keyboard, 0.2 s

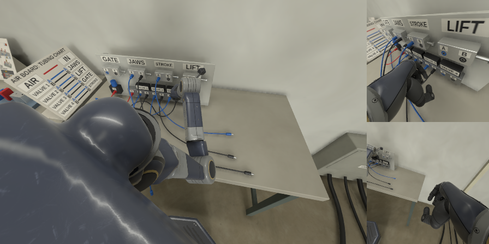R 570 244 -215, -28 90 35, 30 -26 92, 10, tips 17 29 106, 18 64 108, 6 44 74, -10 40 66, -21 39 59. L 3 509 598, 26 92 31, 73 2 -68, 9, tips 17 -30 106, 18 -64 107, 6 -43 74, -10 -41 66, -22 -40 59. Base. Head 50 50. Camera 1515, 0 77 64, 100 0 0

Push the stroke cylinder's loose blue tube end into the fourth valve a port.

R> x1 L> d36 f17 s22 e8
